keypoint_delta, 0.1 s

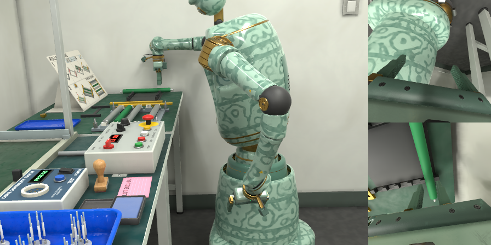R -152 337 2194, 0 100 0, 3 0 100, 30. L 197 680 1334, -9 78 63, -99 1 -15, 110. Base. Camera 1165, -1 25 97, 100 4 0

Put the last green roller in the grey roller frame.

R498500500 B500500500
